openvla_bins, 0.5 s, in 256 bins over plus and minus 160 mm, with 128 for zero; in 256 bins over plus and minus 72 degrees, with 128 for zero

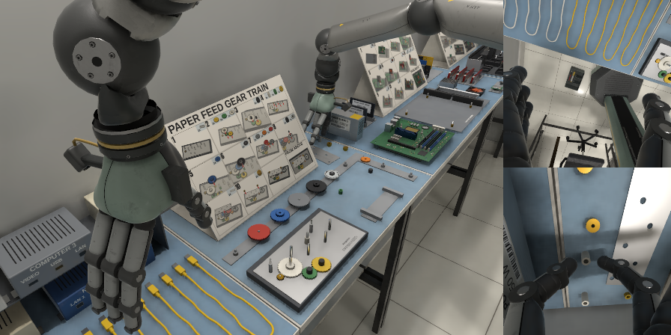R 235 -117 1236, 0 87 50, -62 39 -68, 23, tips 0 -21 145, 23 102 129, 0 20 147, -23 103 129. L -98 102 410, 5 83 55, 49 -50 71, 126, tips 0 76 145, 23 -74 147, 0 -74 147, -23 -74 147. Base. Camera 1426, -5 -83 -55

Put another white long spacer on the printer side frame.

129 135 132 128 128 128 47 128 128 128 128 128 128 128 128 128 128 128 128 128 128 128 128 128 128 255 128 128 128 128 128 128 128 128 128 128 128 128 128 128 128
